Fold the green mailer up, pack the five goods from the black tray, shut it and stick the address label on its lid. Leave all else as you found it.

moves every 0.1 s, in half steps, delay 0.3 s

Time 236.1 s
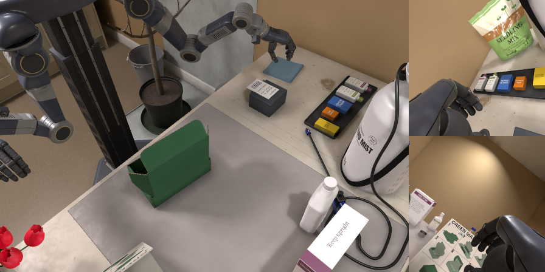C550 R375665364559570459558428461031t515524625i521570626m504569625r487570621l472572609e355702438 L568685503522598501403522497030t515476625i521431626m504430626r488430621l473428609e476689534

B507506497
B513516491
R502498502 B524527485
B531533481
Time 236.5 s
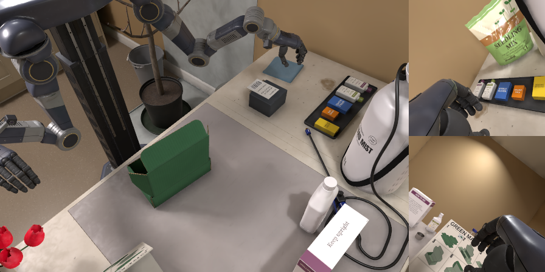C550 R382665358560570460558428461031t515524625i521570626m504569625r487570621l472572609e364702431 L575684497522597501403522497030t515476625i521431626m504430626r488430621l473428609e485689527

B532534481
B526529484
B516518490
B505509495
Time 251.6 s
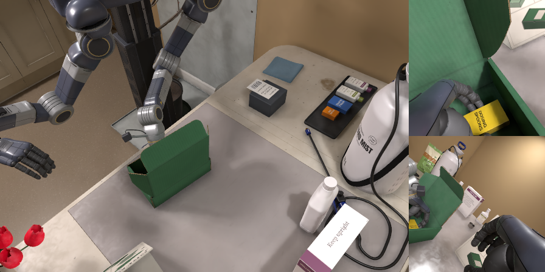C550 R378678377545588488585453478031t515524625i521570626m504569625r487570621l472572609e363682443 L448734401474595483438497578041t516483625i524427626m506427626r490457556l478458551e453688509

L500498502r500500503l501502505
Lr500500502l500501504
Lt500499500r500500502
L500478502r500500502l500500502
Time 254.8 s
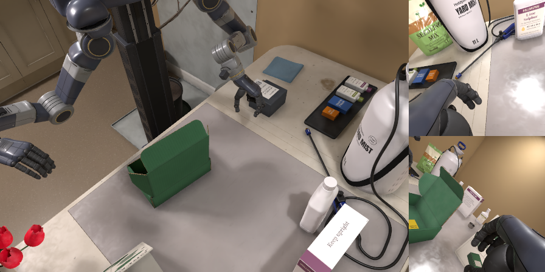C550 R379678377545588488585453478031t515524625i521570626m504569625r487570621l472572609e363682443 L533709460490597476403495523054t515487625i524419626m506419626r490459566l478461559e533690547

L596504522502464498500e510496492
L594504522502464498500e514496484
L592504522504462498500e520494480
L592504522504462498500e526490478
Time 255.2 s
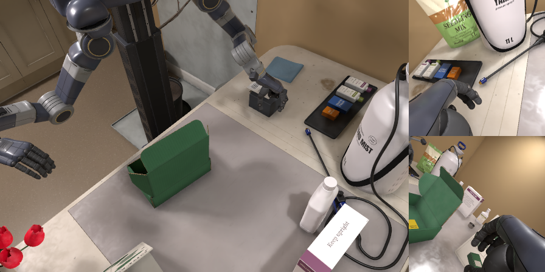C550 R379678377545588488585453478031t515524625i521570626m504569625r487570621l472572609e363682443 L555710464496597477400495497054t515487625i524419626m506419626r490459566l478461559e532690548

L592504522502464498500e528486478
L594506522502464498500e532484476
L594506522504462498500e534480472
L592506520504462498500e536476470
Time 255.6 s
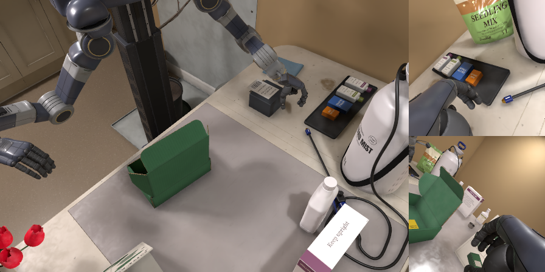C550 R379678377545588488585453478031t515524625i521570626m504569625r487570621l472572609e363682443 L576711468503598480405496469054t515487625i524419626m506419626r490459566l478461559e537688544

L592506520502464498500e536474468
L592504522502464498500e538470466
L592502522504462498500e540464460
L570500516502470498500
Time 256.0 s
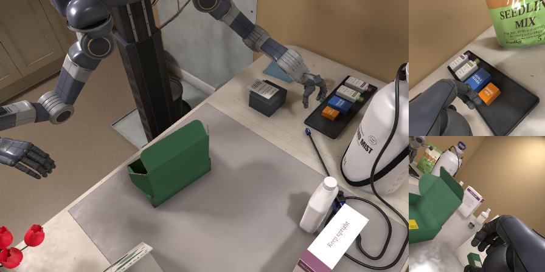C550 R379678377545588488585453478031t515524625i521570626m504569625r487570621l472572609e363682443 L597713473509598484417498444054t515487625i524419626m506419626r490459566l478461559e544683538

L532498508
L506498504500498498500
hold
L498498502
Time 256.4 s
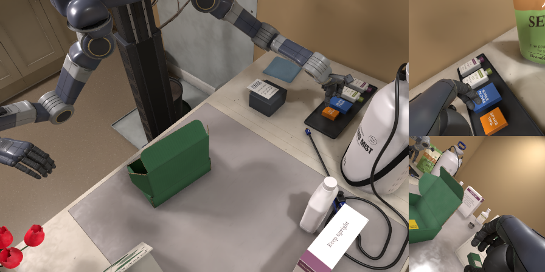C550 R379678377545588488585453478031t515524625i521570626m504569625r487570621l472572609e363682443 L614714476512599488433499426054t515487625i524419626m506419626r490459566l478461559e552677530

hold
L500506502
L510536506
L518566510500498500500
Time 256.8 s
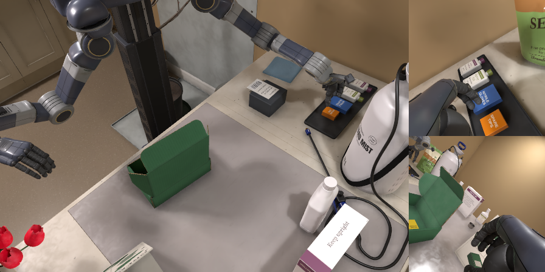C550 R378678377545588488585453478031t515524625i521570626m504569625r487570621l472572609e363682443 L615713477513598488433500426054t515487625i524419626m506419626r490459566l478461559e552676530

L514572510
L508562508
L502554502e494506496
L500546500
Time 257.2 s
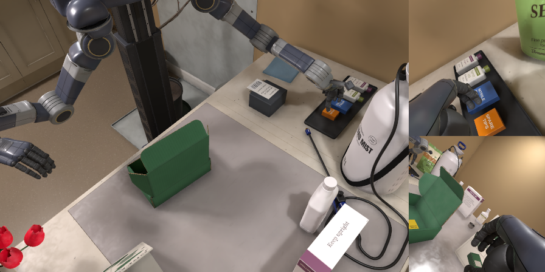C550 R379678377545588488585453478031t515524625i521570626m504569625r487570621l472572609e363682443 L617723478513599489434500425054t515487625i524419626m506419626r490459566l478461559e551678530

L498526500
hold
L500500502
hold
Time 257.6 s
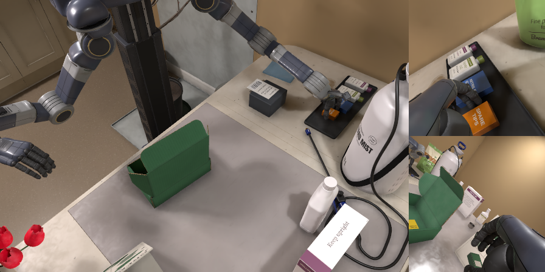C550 R379678377545588488585453478031t515524625i521570626m504569625r487570621l472572609e363682443 L618734478513599489434500425054t515487625i524419626m507419625r490459566l478461559e549680528

Lt500496500i500504500m500504500
Lt500495500i500505500m500505500
Li500505500m500505500
Lt500496500i500506500m500505500
Lt500496500i500506500m500505500
Lt500496500i500506500m500505500
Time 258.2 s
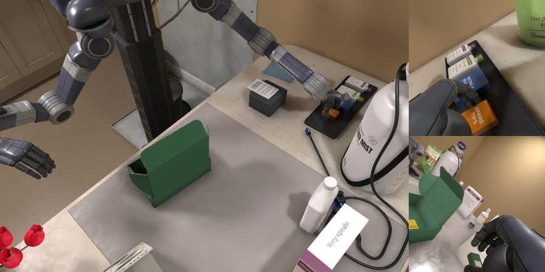C550 R379678377545588488585453478031t515524625i521570626m504569625r487570621l472572609e363682443 L618735478513598489434500425048t515485625i524422626m506422625r490459566l478461559e549681528

Lt500495500i499506500m500505500
Lt500500499i499501500m500506500
Lt500492498i499504499m500503499
Lt501483496i499507498m500506497r500500497l501500497
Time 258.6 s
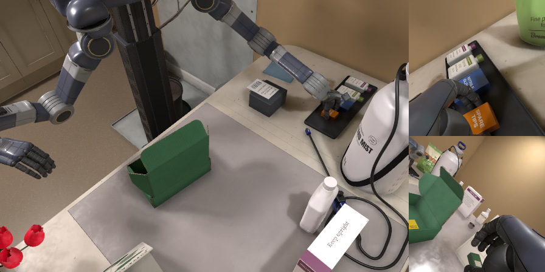C550 R379678377545588488585453478031t515524625i521570626m504569625r487570621l472572609e363682443 L618735478513598489434500425038t515481625i524428626m506427626r490459566l478461559e549681528

Lt502475494i499510497m499508496
Lt502477495
Li499511497m499510497r500500497l501499497
Lt501479495
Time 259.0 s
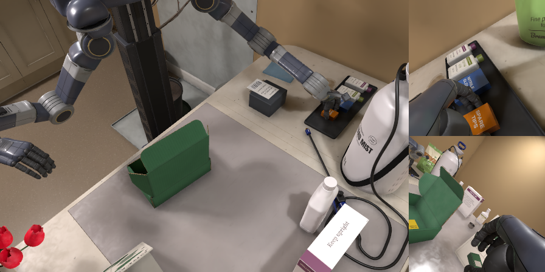C550 R379678377545588488585453478031t515524625i521570626m504569625r487570621l472572609e363682443 L618735478513598489434500425036t515480624i523430625m507429625r490459565l478461559e549681528

Lm500510497r500500497
L500494502r500500497l500500498
L500466504
L500434506
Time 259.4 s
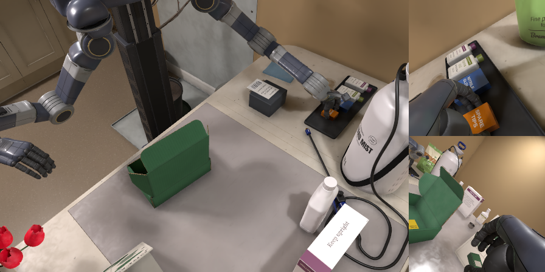C550 R379678377545588488585453478031t515524625i521570626m504569625r487570621l472572609e363682443 L618735478513598489434500425034t515479624i523430625m506429625r490459561l479460555e549681528

L496410504r499499498l500499498
L488402502500504500500e520478514
L460422496500516500500e506490524
L430450488500528500500r500499499l500499499e486510530
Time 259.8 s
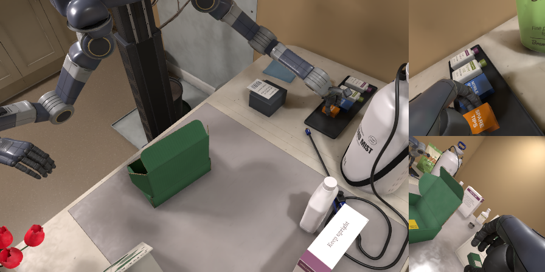C550 R379678377545588488585453478031t515524625i521570626m504569625r487570621l472572609e363682443 L618728478513598489434500425034t515479624i524430625m506429625r491460558l479460553e549680530

L408476482500534502500e472524530
L400492476500538502500e468530528
L398498474500540500500e466528524
L400498476500538500500e468524522
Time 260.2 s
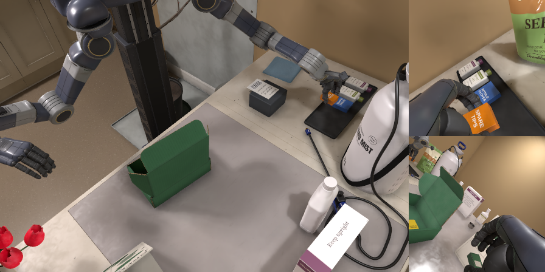C550 R379678377545588488585453478031t515524625i521570626m504569625r487570621l472572609e363682443 L609711477512598487426500433034t515479624i524430625m506429625r490459557l478459551e550678535

L402500478500538500500e470520520
L402502478500538502500e470518518
L400500480500538502500e472516516
L398500480500538500500e478512512
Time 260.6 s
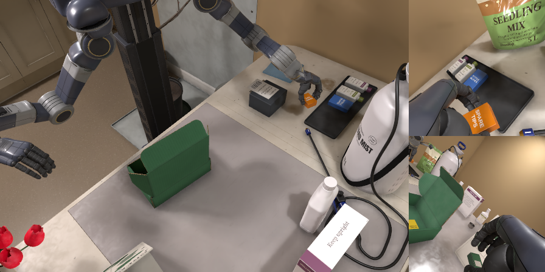C550 R379678377545588488585453478031t515524625i521570626m504569625r487570621l472572609e363682443 L587709471508598484410501457034t515479624i524430625m506429625r490458556l478458551e543684541

L400500478500538500500e484508508
L402498478500538502500e490504502
L400496478500536502500e496504494
L396496478500536502500e500506486
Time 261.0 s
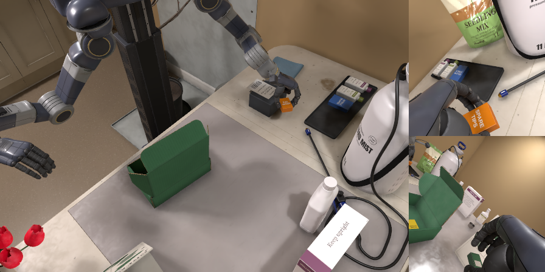C550 R379678377545588488585453478031t515524625i521570626m504569625r487570621l472572609e363682443 L565710466504598483401501485034t515479624i524430625m506429625r490458556l478458551e537688545

L394498480500534500500e500506478
L392500484500532500500e498508472
L390498486500530502500e492512462
L392494488500530502500
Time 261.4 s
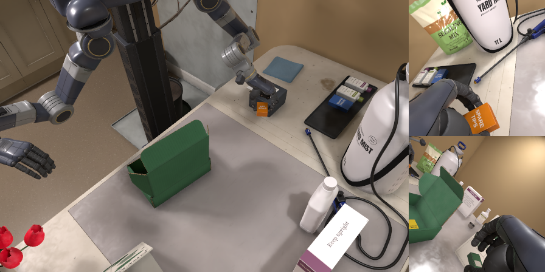C550 R379678377545588488585453478031t515524625i521570626m504569625r487570621l472572609e363682443 L542709461498598483401500513034t515479624i524430625m506429625r490458556l478458551e535689543

L394496488500530500500
L396502486500530500500
L398502480500528502500
L402498474500526502500
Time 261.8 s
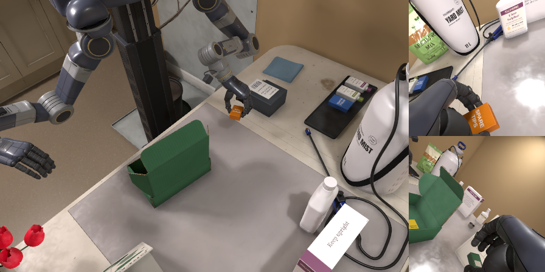C550 R379678377545588488585453478031t515524625i521570626m504569625r487570621l472572609e363682443 L518708457494599484407500536034t515479624i524430625m506429625r490458556l478458551e534692535

L418498472498522500500
L436500470498516500500e430524482
L448502470500514502500e434518486
L452504464500512500500e472504458
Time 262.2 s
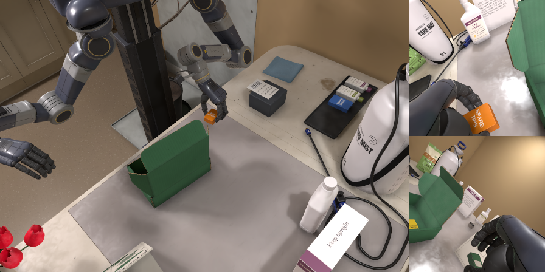C550 R378678377545588488585453478031t515524625i521570626m504569625r487570621l472572609e363682443 L495708453491599486417500555034t515479624i524430625m506429625r490458556l478458551e524697524

L450502454498510500500e508488424
L448502446498510502500e514478410
L446500432498510502500
L440498420498510500500
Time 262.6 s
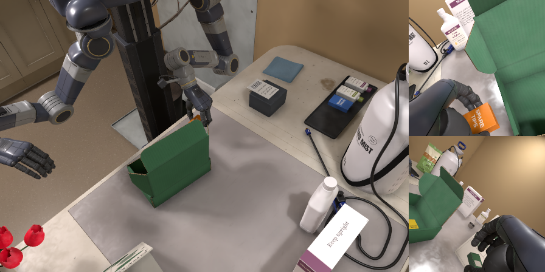C550 R378678377545588488585453478031t515524625i521570626m504569625r487570621l472572609e363682443 L483709445490599488423500564034t515479624i524430625m506429625r490458556l478458551e512701518

L436496416498512500500
L436496416500512502500
L436498418500510502500e470456420
L434502418498510502500e464454428
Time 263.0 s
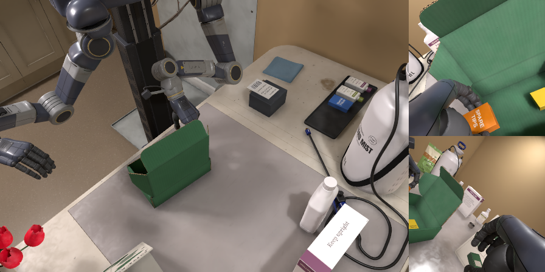C550 R379678377545588488585453478031t515524625i521570626m504569625r487570621l472572609e363682443 L470710430489599488428501570034t515479624i524430625m506429625r490458556l478458551e513694497

L438516422498510500500e462460444
L446532432498510500500
L466554456
L488576484
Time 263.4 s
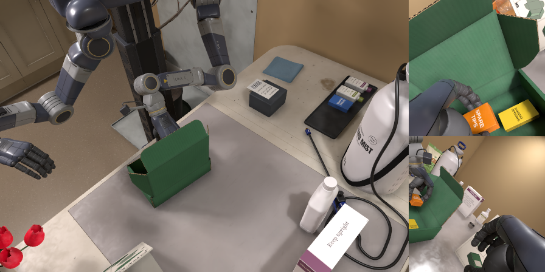C550 R378678377545588488585453478031t515524625i521570626m504569625r487570621l472572609e363682443 L455710411488599489434500575034t515479624i524430625m506429625r490458556l478458551e506685479

L502576500
L504560504
L504534504
hold
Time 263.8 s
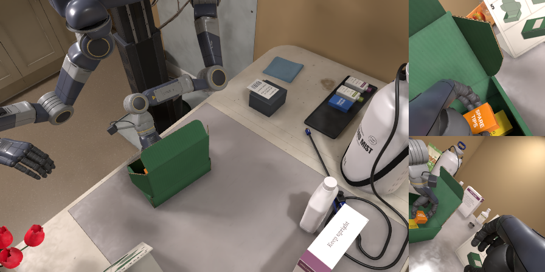C550 R378678377545588488585453478031t515524625i521570626m504569625r487570621l472572609e363682444 L447721401487599490437500578034t515479624i524430625m506429625r490458556l478458551e499682475

hold
hold
hold
hold
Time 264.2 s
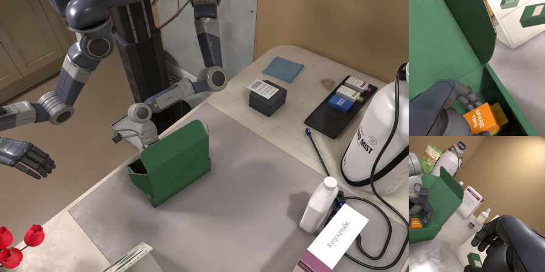C550 R378678377545588488585453478031t515524625i521570626m504569625r487570621l472572609e363682444 L447729401487599489437500578034t515479624i524430625m506429625r490458556l478458551e499684477

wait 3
Lt501487498i500506499m500506498
Lt500498500i500501500m500501500
Lt500501500i500499500m500499500
Lt500502500i500497500m500497500
Lt500503500i500496500m500496500
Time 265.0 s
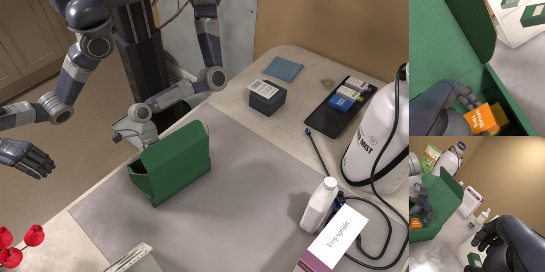C550 R378678377545588488585453478031t515524625i521570626m504569625r487570621l472572609e363682443 L447730401487599489437500578035t515479624i524430625m506429625r490458556l478458551e499684477

Lt500505500i500493500m500493500r500501501l500501501
Lr500501502
Lr500501506l501502505
Li500498500r500501505l500501504
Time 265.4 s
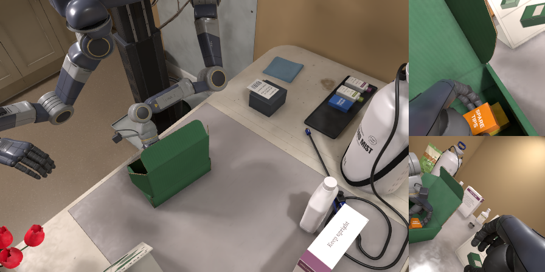C550 R378678377545588488585453478031t515524625i521570626m504569625r487570621l472572609e363682443 L447729401487599489437500578041t515482624i524426625m506426625r490458556l478458551e499684477

Ll500501503
Lr500500502l501501503
Lr500500502l501501503
L500482504r500500502
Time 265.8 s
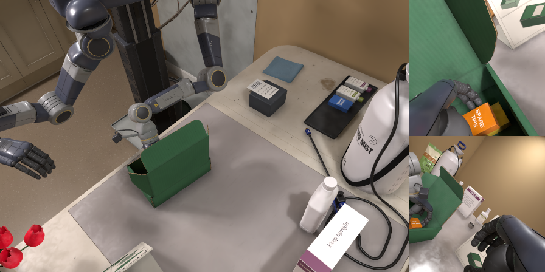C550 R378678377545588488585453478031t515524625i521570626m504569625r487570621l472572609e363682443 L447729401487599489437500578050t515486624i524421625m506421625r490460562l478460555e499684477

L502442502r500500502l500500502e506484484
L506414508r500500502e512480480
L518416528500498500500
L534436550500494500500
L552464572500492500500
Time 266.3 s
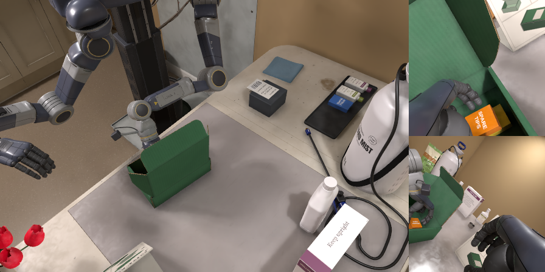C550 R378678377545588488585453478031t515524625i521570626m504569625r487570621l472572609e363682443 L447724401487599489437500578050t515486624i524421625m506421625r490460564l479461558e500683476

L562486588502490500500
L564496592502490500500e538538566
L564500592502490498500e536536572
L566502592502490498500e528540586
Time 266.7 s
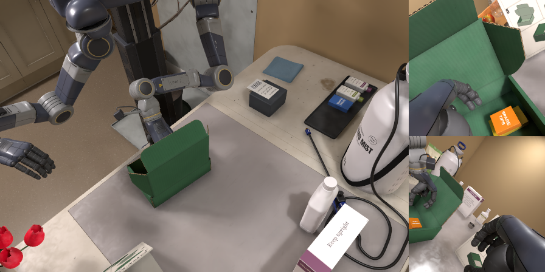C550 R378678377545588488585453478031t515524625i521570626m504569625r487570621l472572609e363682443 L455710411487598488434501576050t515486624i524421625m506421625r490460566l479461559e506685479

L566502590502490500500e516540598
L566502586502490500500e502536608
L562502578502490498500e470536622
L552502558500488498500e438530618
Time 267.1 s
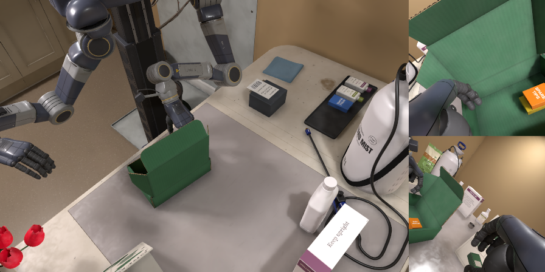C550 R378678377545588488585453478031t515524625i521570626m504569625r487570621l472572609e363682443 L469709430488599488429500570050t515486624i524421625m506421625r490460566l479461559e513694496

L542498540500488500500e408520606
L540496532500490500500e382506600
L552500534500488498500e388492588
L578500536500482498500e412484564
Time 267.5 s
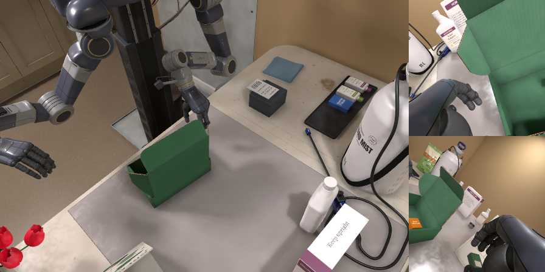C550 R379678377545588488585453478031t515524625i521570626m504569625r487570621l472572609e363682443 L482709446489599487424500564050t515486624i524421625m506421625r490460566l479461559e507702522

L598500536502476498500e440484538
L606500530502470498500
L604500524500470500500
L606500522500470500500
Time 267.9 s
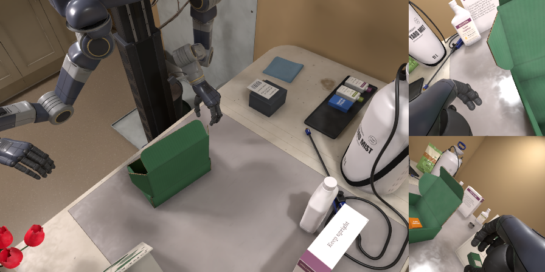C550 R378678377545588488585453478031t515524625i521570626m504569625r487570621l472572609e363682443 L494709453490599487418499557050t515486624i524421625m506421625r490460566l479461559e485701541

L608500522500470498500
L606500522502472498500
L606498520502470500500
L608498520500468500500
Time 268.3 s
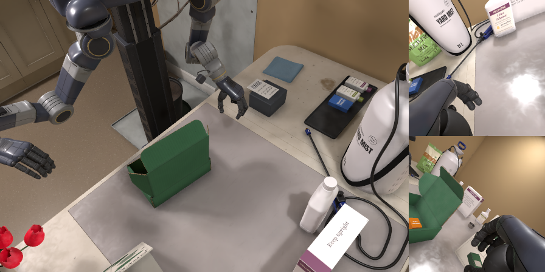C550 R378678377545588488585453478031t515524625i521570626m504569625r487570621l472572609e363682443 L518709458493599486407499537050t515486624i524421625m506421625r490460566l479461559e480700540

L608500522500468498500
L606500528502468498500
L604500532502468500500
L600502536500468500500
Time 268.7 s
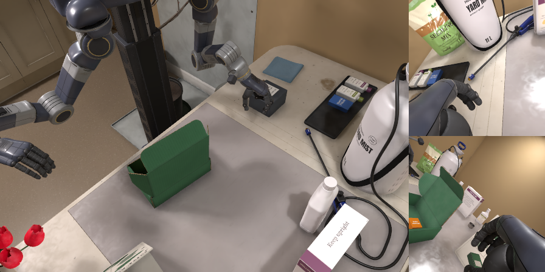C550 R378678377545588488585453478031t515524625i521570626m504569625r487570621l472572609e363682443 L542709462496599485401498515050t515486624i524421625m506421625r490460566l479461559e490703532

L600504538500466498500
L600504540502466498500
L600506540502466500500e564488490
L602508538500466500500e566484492
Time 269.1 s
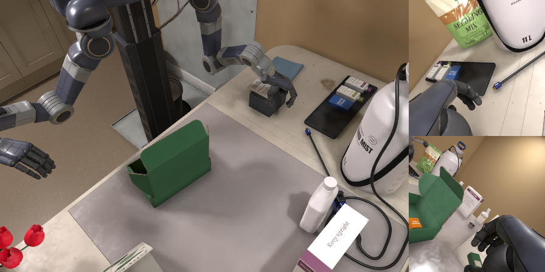C550 R378678377545588488585453478031t515524625i521570626m504569625r487570621l472572609e363682443 L565710468500599486401498490050t515486624i524421625m506421625r490460566l479461559e502703527

L604508536500464498500
L602508534500466498500
L602508534502466498500
L600506534502466498500
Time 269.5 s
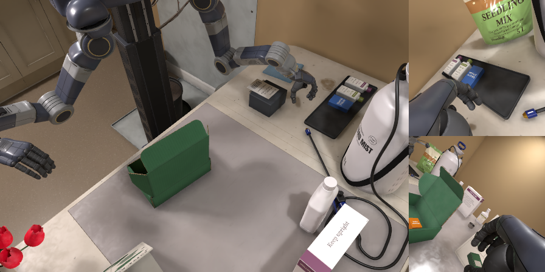C550 R378678377545588488585453478031t515524625i521570626m504569625r487570621l472572609e363682443 L588711477503599487406499465050t515486624i524421625m506421625r490460566l479461559e516700525

L598506536500466498500
L596504536500466498500
L582502532502470500500e562456484
L546500518
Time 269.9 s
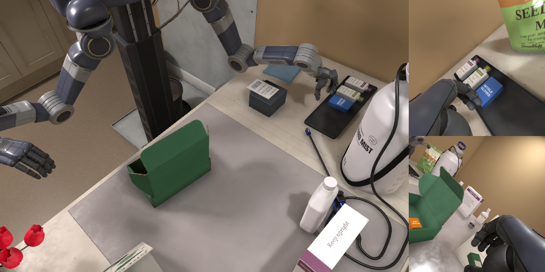C550 R379678377545588488585453478031t515524625i521570626m504569625r487570621l472572609e363682443 L610713484507599490419499441050t515486624i524421625m506421625r490460566l479461559e530694521

L512500506500496498500
hold
hold
hold
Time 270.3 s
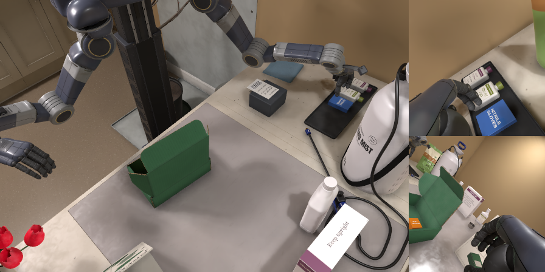C550 R379678377545588488585453478031t515524625i521570626m504569625r487570621l472572609e363682443 L627714490508599492433500426050t515486624i524421625m506421625r490460566l479461559e542686517

L500500502
L500500500
hold
hold
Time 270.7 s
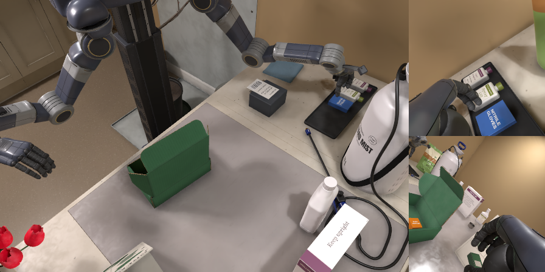C550 R379678377545588488585453478031t515524625i521570626m504569625r487570621l472572609e363682443 L627714490509599492433500426050t515486624i524421625m506421625r490460566l479461559e542686517

L506528506504498498500t500501500i500498500m500498500
L514556510506496498500t500509500i500491500m500491500
L516568510506496498500
L514562508506496496500
L506538504
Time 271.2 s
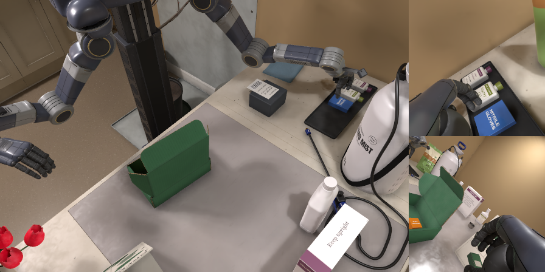C550 R378678377545588488585453478031t515524625i521570626m504569625r487570621l472572609e363682443 L628718490510599494434502425052t515487624i524420625m506420625r490460566l479461559e542686517

hold
hold
hold
hold
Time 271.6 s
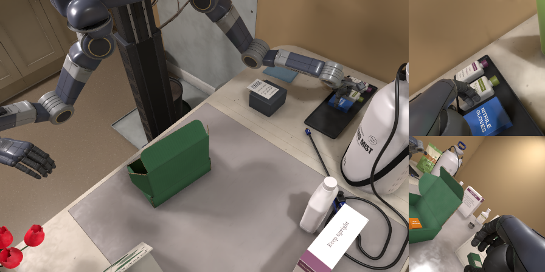C550 R379678377545588488585453478031t515524625i521570626m504569625r487570621l472572609e363682443 L631729491511599497435505424068t515495624i524412625m506412625r490460566l479461559e541686516

L500500502
L502506504
L504516506
L504524506
L502530502
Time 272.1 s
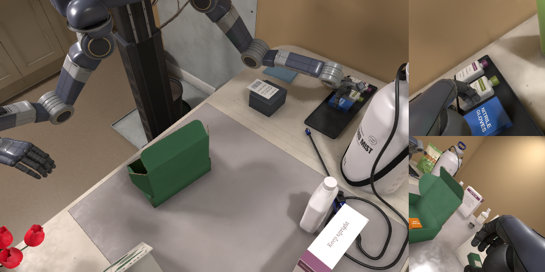C550 R379678377545588488585453478031t515524625i521570626m504569625r487570621l472572609e363682443 L631729492511599497435505424068t515495624i524412625m506412625r490460566l479461559e541686516

L500524500
L498512502
hold
hold
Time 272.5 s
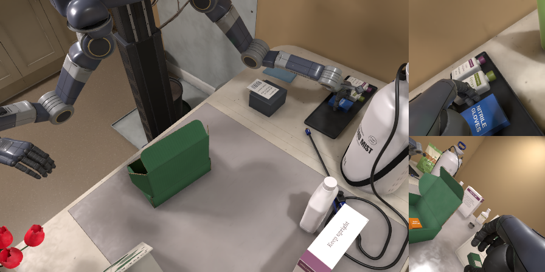C550 R379678377545588488585453478031t515524625i521570626m504569625r487570621l472572609e363682443 L631735492511599498435506424068t515495624i524412625m506412625r490460566l479461559e541686516

hold
Lt500495500i500505500m500505500
hold
Lt500495500i500505500m500505500
Lt500495500i500505500m500505500
Lt500495500i500505500m500505500
